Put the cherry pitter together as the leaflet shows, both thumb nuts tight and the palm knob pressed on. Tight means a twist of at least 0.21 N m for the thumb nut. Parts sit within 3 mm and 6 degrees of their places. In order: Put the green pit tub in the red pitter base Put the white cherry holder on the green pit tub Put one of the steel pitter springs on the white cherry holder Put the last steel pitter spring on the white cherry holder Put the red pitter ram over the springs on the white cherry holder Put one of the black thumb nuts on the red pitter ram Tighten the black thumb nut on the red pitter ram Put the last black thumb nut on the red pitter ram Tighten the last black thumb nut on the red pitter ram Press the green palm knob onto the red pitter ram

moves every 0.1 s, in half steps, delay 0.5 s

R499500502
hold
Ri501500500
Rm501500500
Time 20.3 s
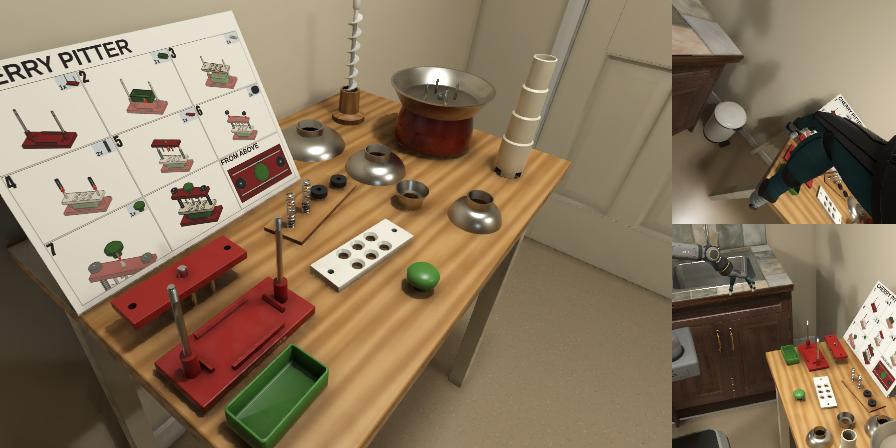C539 R494548255500600501416500554081t513490603i520589604m505589605e590485220

Ri502500500m502500500
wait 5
B502497499
B508489497
B517478494
B525466490
B531457488
B536452486
B538449485
R499500502 B538448485
B536450486
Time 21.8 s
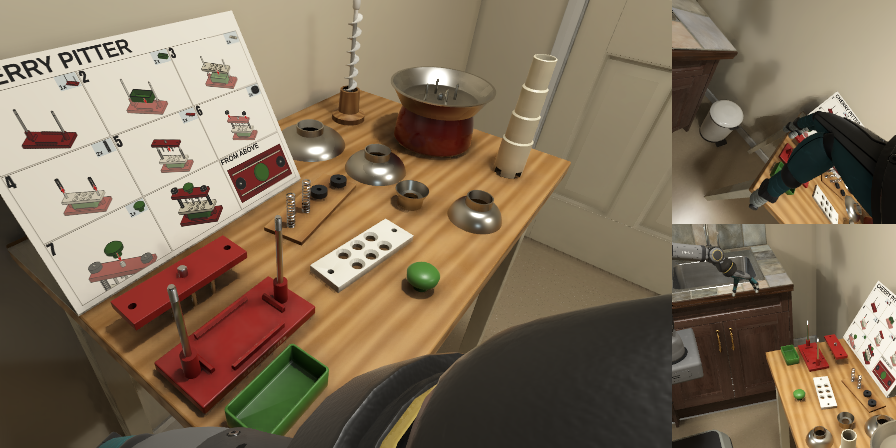C539 R493548266500600501417500556081t513490603i520589604m505589605e589485231

B533455487
B528463489
B520473492
B512484496
hold
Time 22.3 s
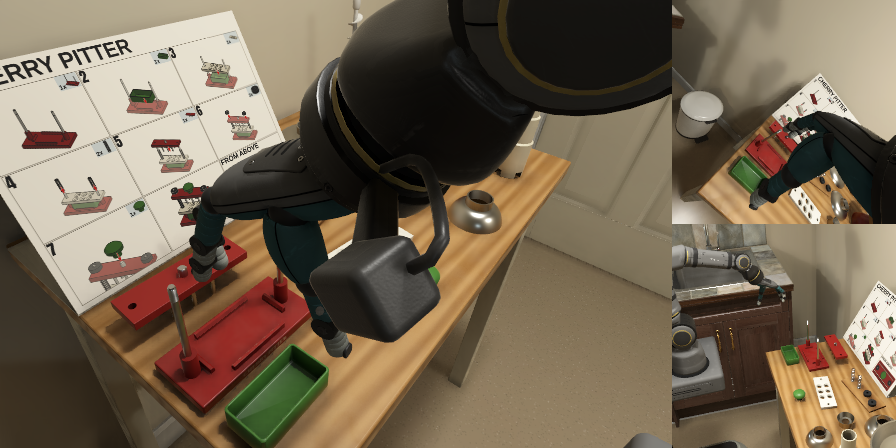C539 R494548300500600501420500559081t513490603i520589604m505589605e588485256

hold
hold
hold
hold
R499502502
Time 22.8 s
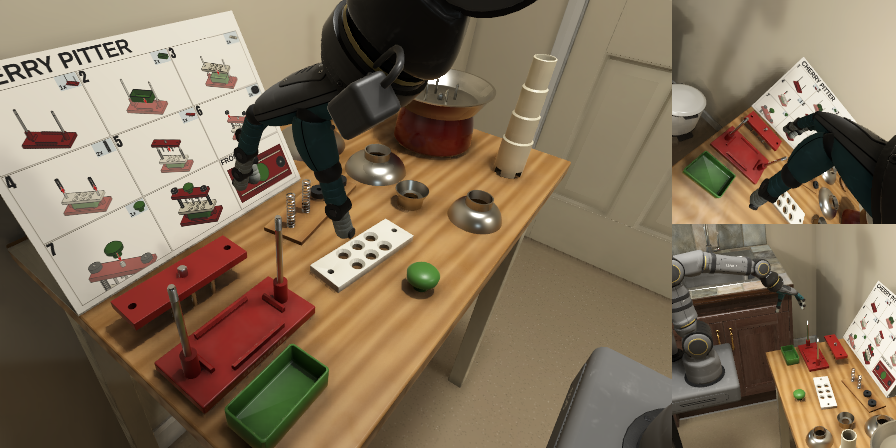C539 R495548322500600500421500562081t513490603i520589604m505589605e588485278

R499510502e500512500
R500526503e500526500
R500542503e500542500
R500556503e500550500
R499564502e497554500
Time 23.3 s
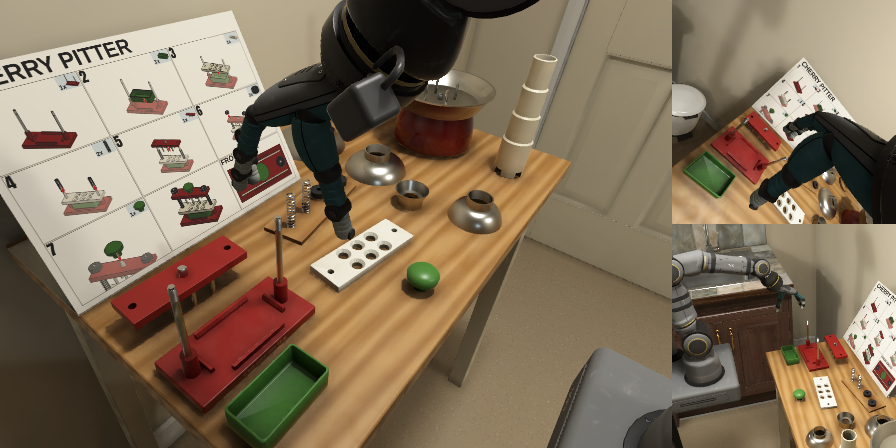C539 R495548321500600501421500562081t513490603i520589604m505589605e588485278

R499562502e499554502
R499558502e500554500
R499554502e500554500
R502552501e501554498
R502552501e501554498
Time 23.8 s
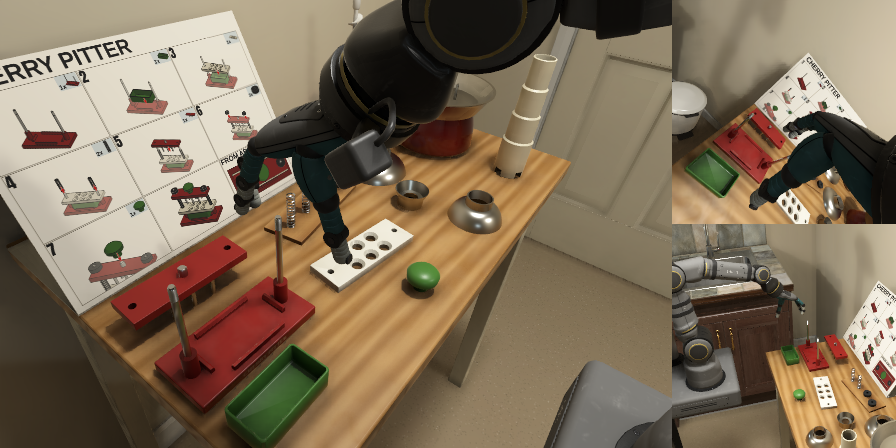C539 R495557321500600501421500562081t513490603i520589604m505589605e588493278

R500552503e500554500
R499554502e500554500
R499554502e499554502
R499554502e500554500
R500550503e500554500
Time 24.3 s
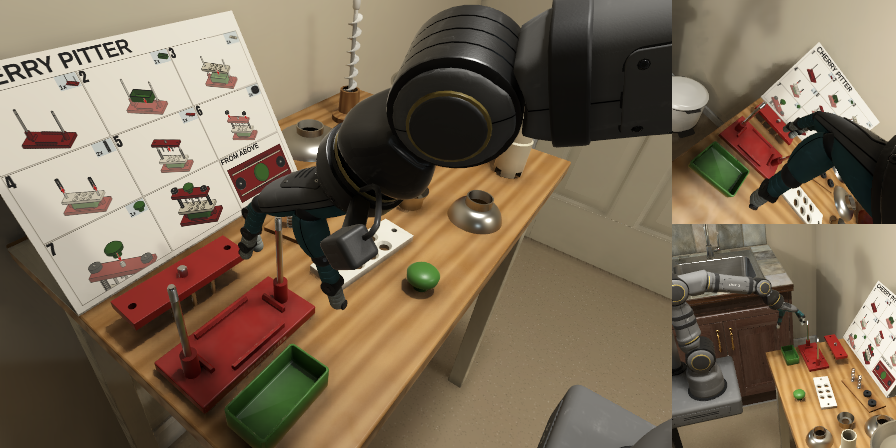C539 R495568321500600501421500562081t513490603i520589604m505589605e587502278

R500540503e503554500
R499524502e504540498
hold
R500504500
hold
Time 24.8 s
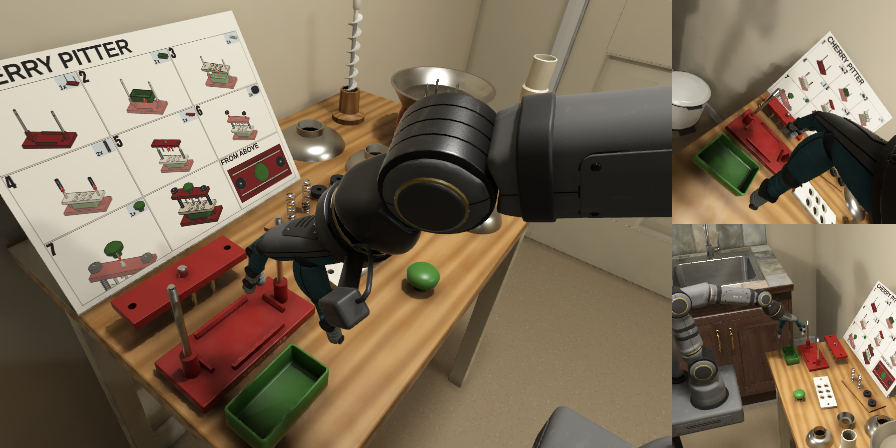C539 R495581321500600501421500562081t513490603i520589604m505589605e587515278

hold
hold
R499502502i500499500
R495514496t500504501i500495501m500495500
R491528489500498500500i500495501
R487544481t500504501m500495500
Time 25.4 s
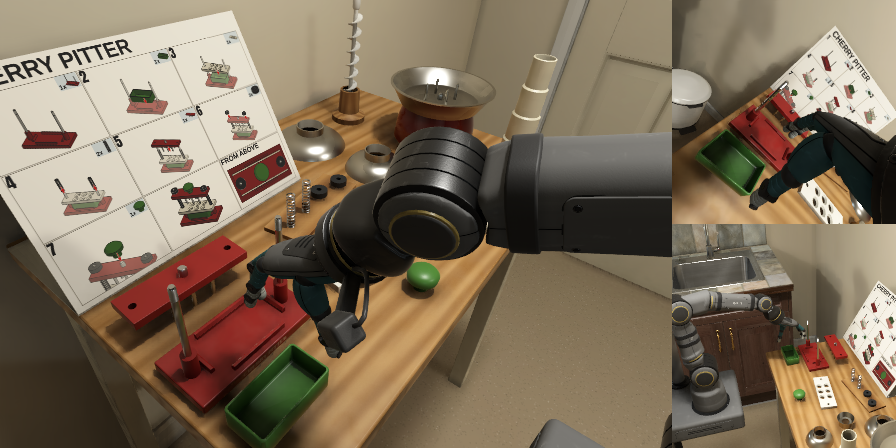C539 R495584321500600501421500562081t513490603i520589604m505589605e588520278

R483552475500496500500t500505501i500497500m500499500
R484550478t500502500i500499500m500499500
R487540483m500499500
R491524491
hold
hold
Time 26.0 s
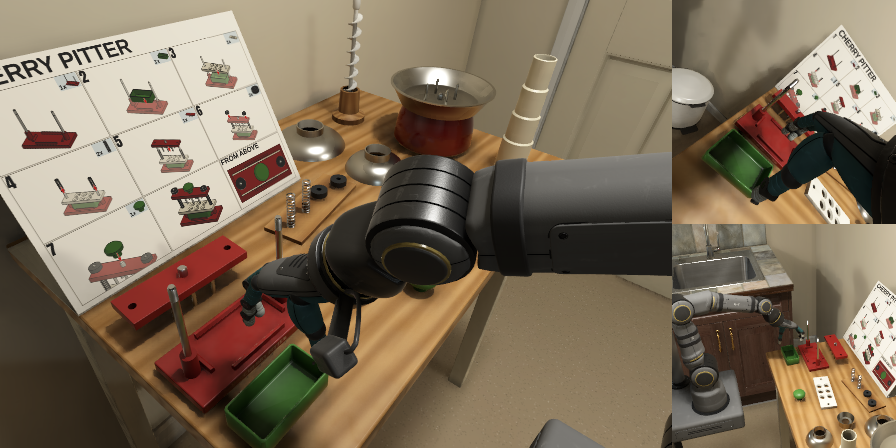C539 R493590318500600501421500561077t513494604i520583605m505584605e586520278

hold
hold
hold
hold
hold
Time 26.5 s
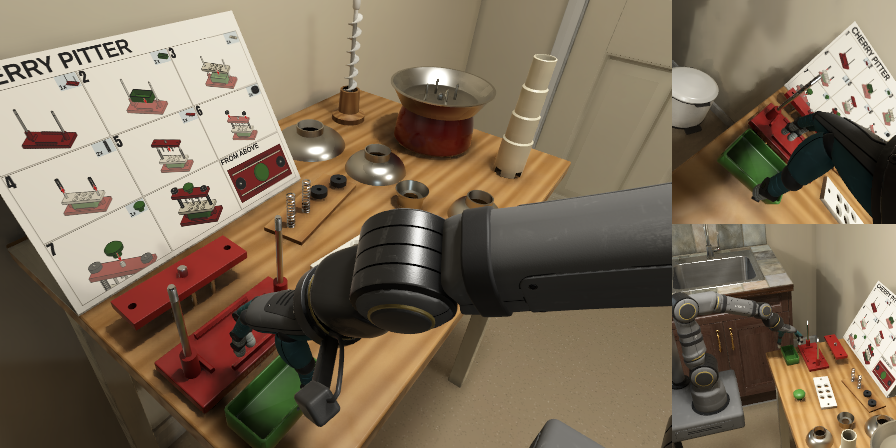C539 R492595316500600501420500560076t513495604i520583605m505584605e583520280

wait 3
R500500503
hold
hold
R499518504498498499500
R501538506
R501552506497496500500
R502552504
R500542503
R500530503t500504500i500497500m500497500
Rt500509500i500491500m500492500
R500508503t500513500i500488500m500488500
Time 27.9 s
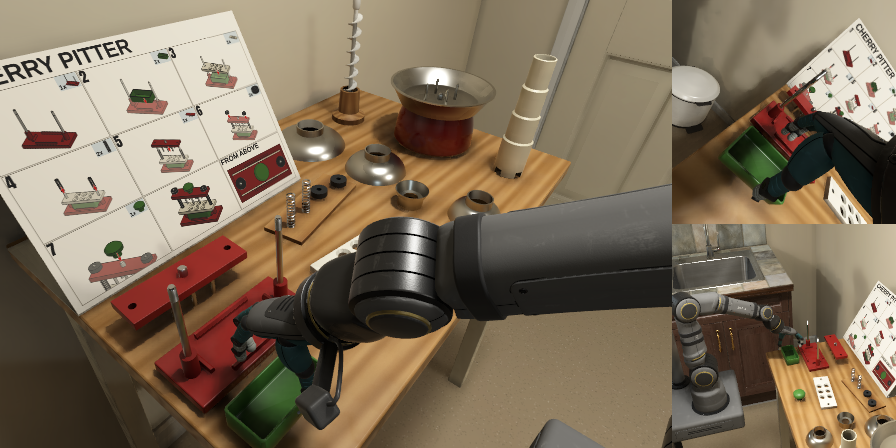C539 R492600316501600500419501559076t513495604i520583605m505584605e581520281

Rt500512500i500488500m500488500
R500500500t500510500i500490500m500489500
Ri500497500m500498500
Rt501516499i500494500m500496499
Rt501526496i499490499m500492498
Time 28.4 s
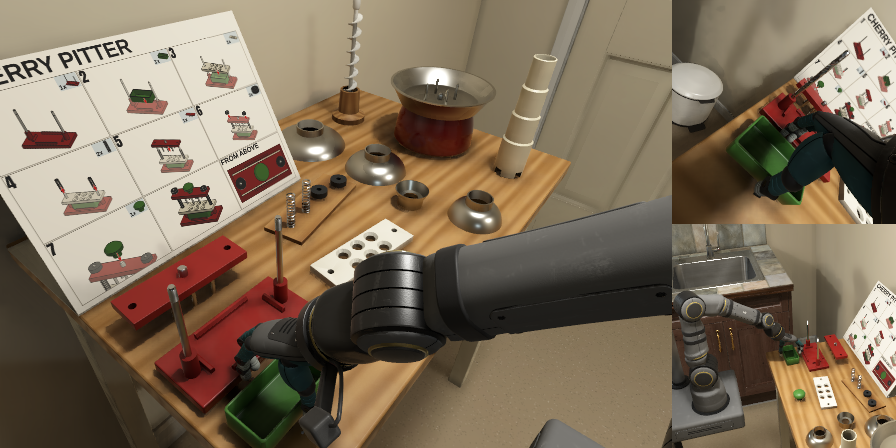C539 R492606317500600499419500559061t513503604i520575605m505577605e579520283

Ri499489499m500490498
Rt502526495i499486498m500488497
Ri499485499m500487498
R500488503
R499466504
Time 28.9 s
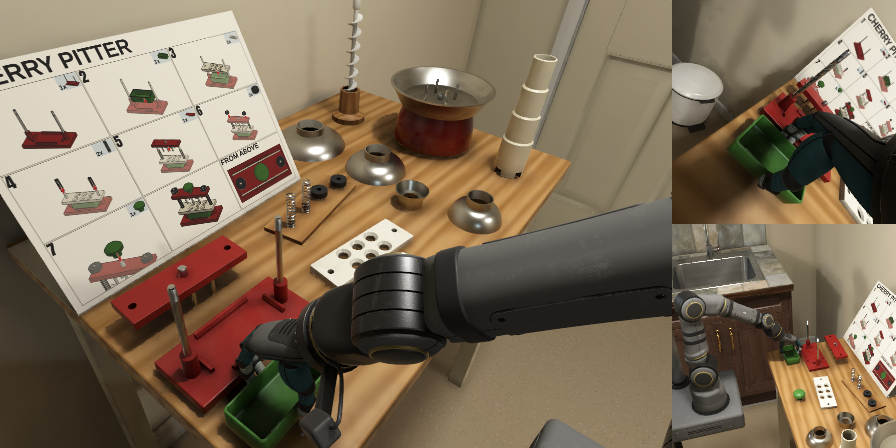C539 R492606316500600499419500559052t513507605i520572605m505572605e579520283

R499434509
R496402519
R492378531500500500500
R488368543
R484368553
R476374560500502500500
R467394562
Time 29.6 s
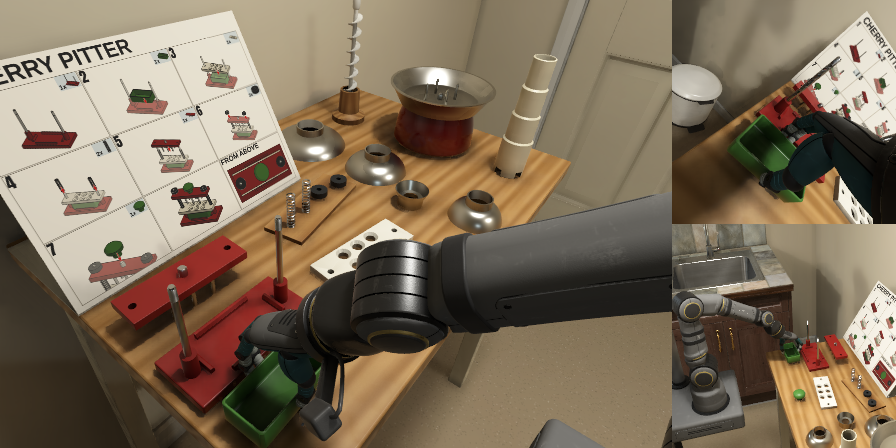C539 R492599317500600500419500559050t513509604i520571605m506571605e582520281

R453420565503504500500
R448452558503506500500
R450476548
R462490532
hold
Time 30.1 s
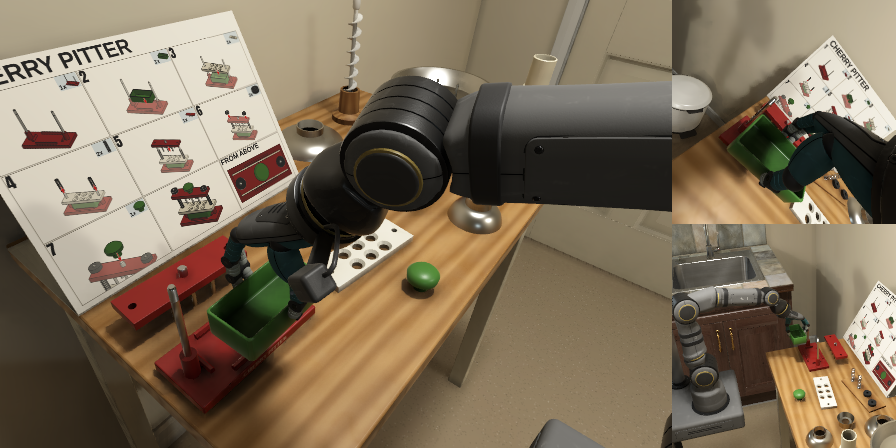C539 R488573327500600499419500559050t513509604i520571606m506571605e581520283

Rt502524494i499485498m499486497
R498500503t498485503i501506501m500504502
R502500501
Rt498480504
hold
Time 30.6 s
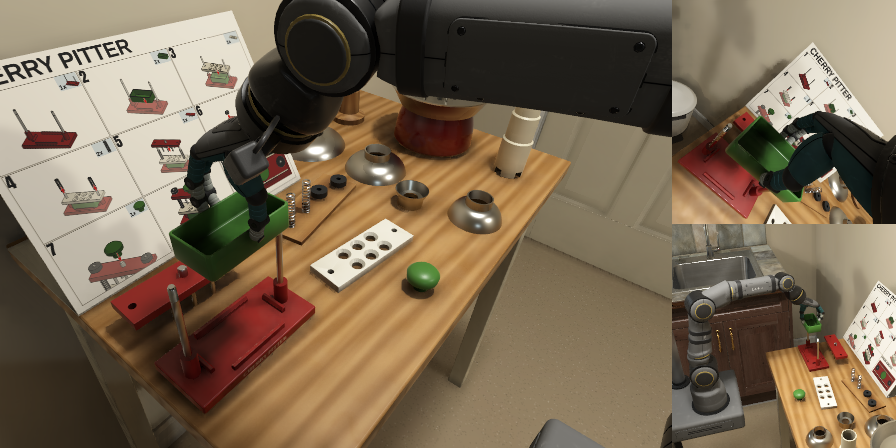C539 R479564336501600500421500561040t513515604i520567605m506568605e573520290

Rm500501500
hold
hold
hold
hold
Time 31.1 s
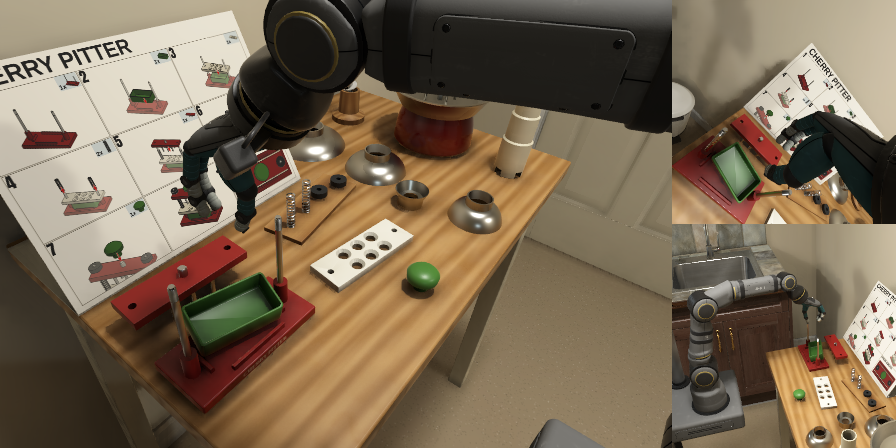C539 R478564337500600501421500561037t512515604i520565606m505565606e572520291

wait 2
R499502502
R498518503500504503500t500494501i500506500m500506500
R496538505502510504500t500489501i500511500m500511500
R495568506504520508500t500484500i500516500m500516500
R495590506507526510500t500487500i500513500m500514500
R494600508507528510500i500508499
R494594505506526509500
R495576504502522507500
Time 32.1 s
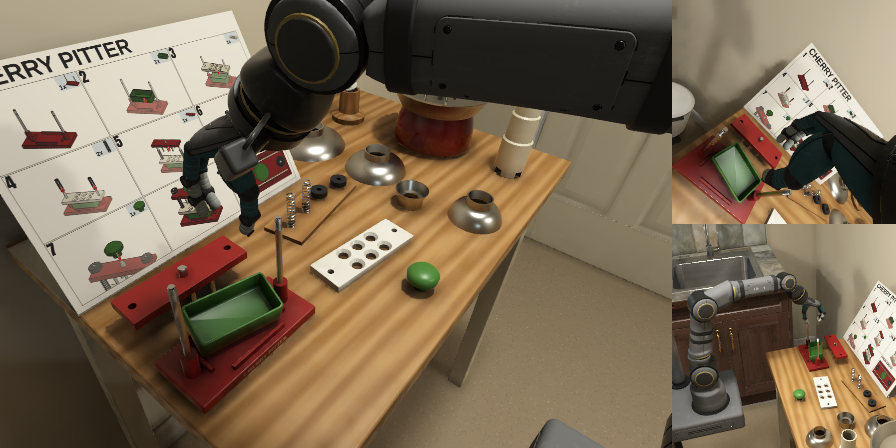C539 R478566337499600501422499562045t512511605i520568606m505568606e572520291

R496556502502518504500
R499532502
hold
hold
hold
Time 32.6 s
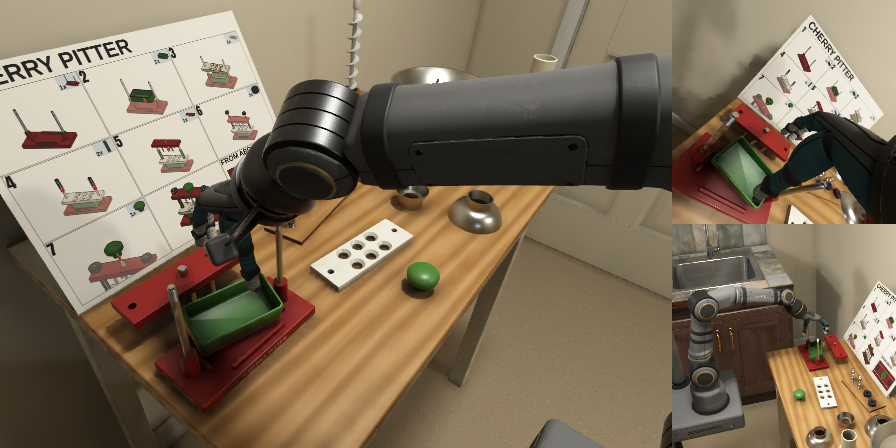C539 R477584338494600506434492575075t512495605i520583605m505583606e570521292

hold
hold
hold
hold
hold
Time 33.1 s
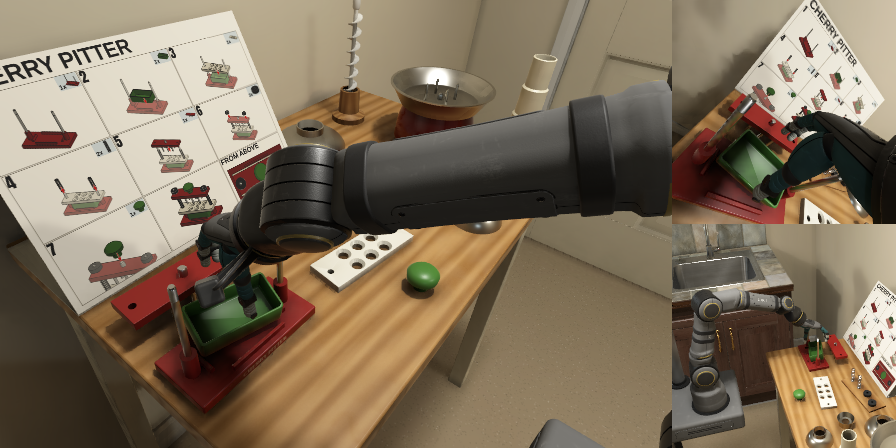C539 R476589338493600507439491579075t512496605i520583605m505584606e568521292

R500518503502500504500
R499538504504500505500
R499554504504500505500
R500554503502500504500
R500544503
R502532501i500496500m500498499
Rt500506499i500490500m500493499
Rt500510499i500487500m500489499
Ri500487500m500488500
Rt500509499i500494500m500488500
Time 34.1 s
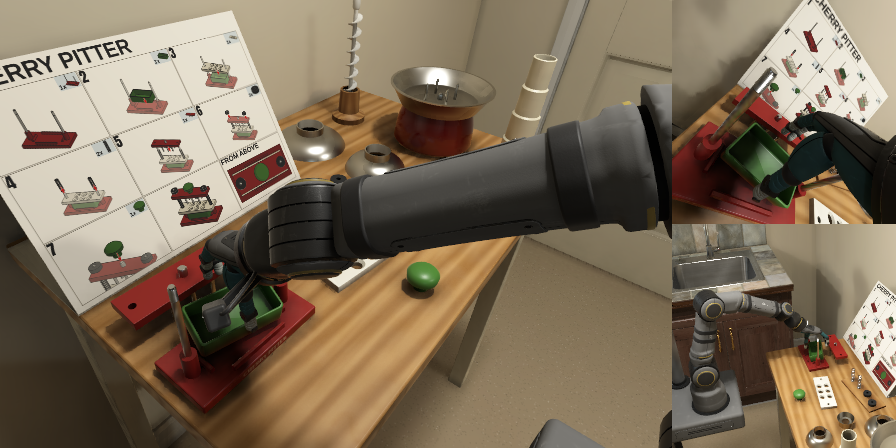C539 R476597339490599509439487579075t512496605i520583605m505584606e566522294

Rt501500500i500499500m500495500
Rt501502500i500499500m500500501
Rt501511500i499495500m500497500
Rt501522499i499490500m500492499
Rt501528496i499486498m500488497
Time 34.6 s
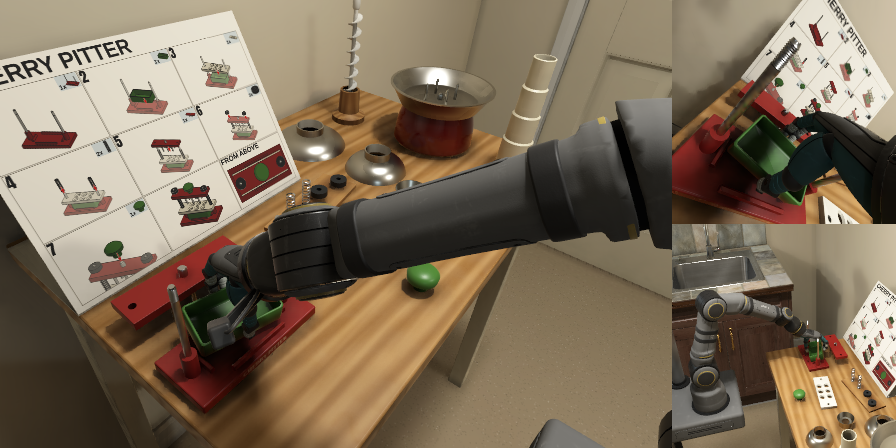C539 R476600339490599509440487579055t512504604i520570605m505572605e565522294

hold
R500496503i499485498m499487497
R500490503t502526496
R502482501498496499500
R501478498496488495500
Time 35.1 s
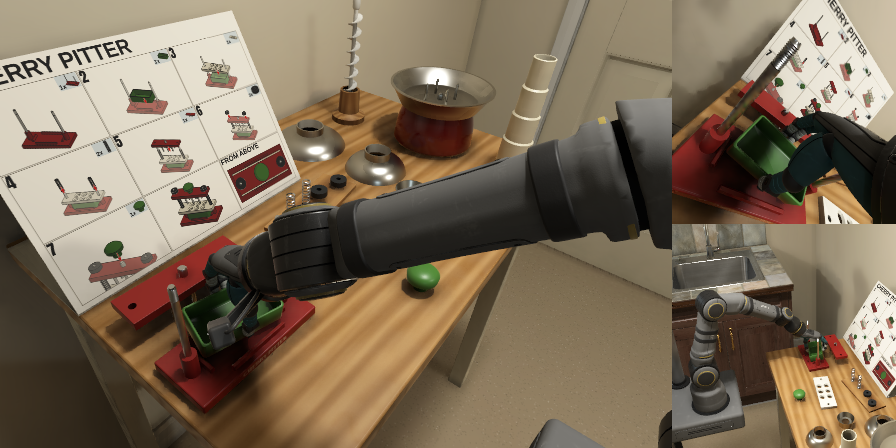C539 R476600339490599509440487579052t513506604i520570605m506570605e565522294

R504478495493482490500
R505480496491476486500
R505484494489472485500
R505488494489472485500
R503494492491474489500
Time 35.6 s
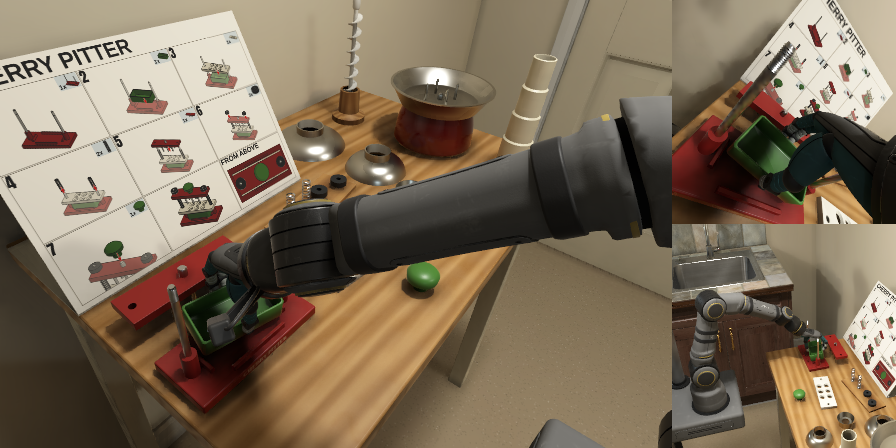C539 R476599339490599508439488578051t512506604i520569605m505570605e566522294

R504496495494482491500
R502498497496488495500
R502498501498494496500
hold
hold
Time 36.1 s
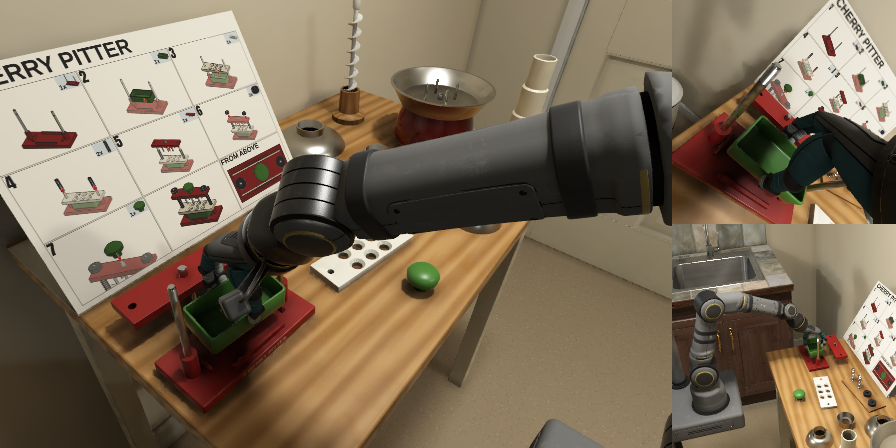C539 R478595337500600501425499567051t512506604i520569605m505570605e567521295

hold
hold
hold
hold
hold
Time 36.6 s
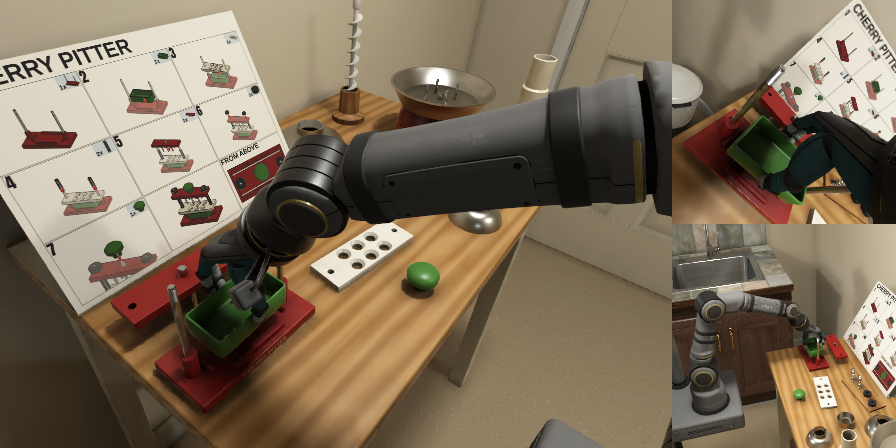C539 R478595337503600499421503561051t512506604i520569605m505570605e567522295

hold
R500512500497502498500
R500524500495504496500
R499532502494506495500
R499534502495506494500
R499528502
R499520502
R499510502
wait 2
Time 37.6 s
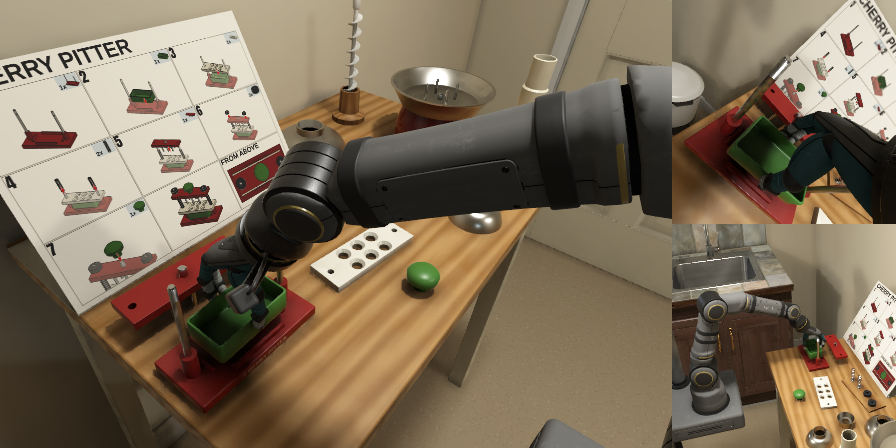C539 R478599337505600496422507563051t512506604i520569605m505570605e565522297

hold
R500502500500502500500t501514499i499493500m500494499
Rt500499500i500499500m500499500
Ri500501500m500501500
R499498502t500499500i500502500m500502500
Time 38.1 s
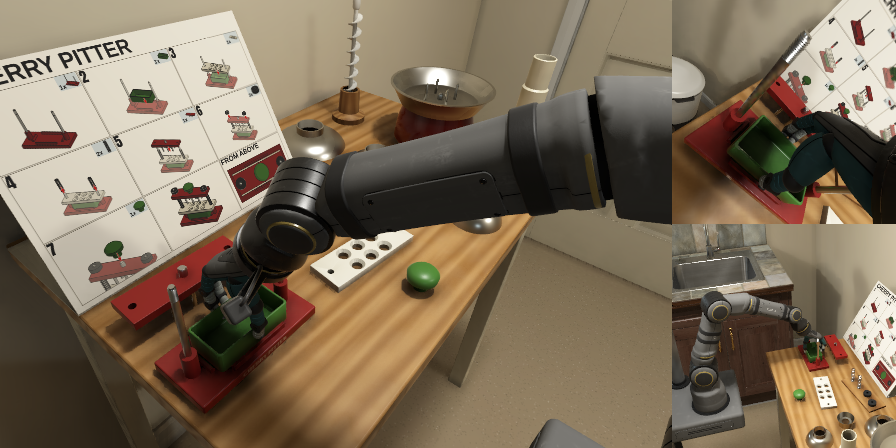C539 R478602337507600495423509563051t512506604i520569605m505570605e563523298

R502480501t500499500i500502500m500502500
R502460504i500501500m500501500
R508440513t501494500i500507500m500506500
R518430526500500503500t501490500i500511500m500511500
R536430549500502503500t501492500
R554434572502504504500
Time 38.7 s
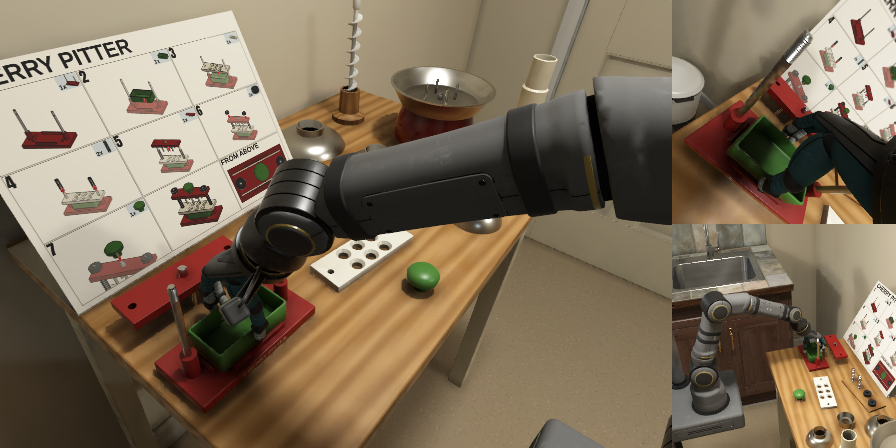C539 R478602337507600495424509564056t512504604i520572605m505572605e563523298

R570454588502506504500
R581478593503506502500
R589504592505506504500t500501500
R591524589505506504500
R594536585505506504500
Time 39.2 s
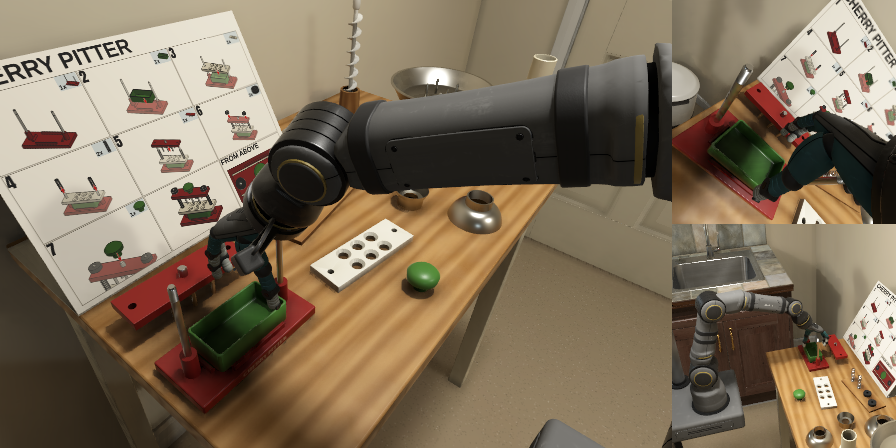C539 R483588343505600495424507565076t512495604i520583605m505583605e569521295

R592542584503508502500
R587542578503508502500
R578540569503506502500
R562532555503504502500
R545522540
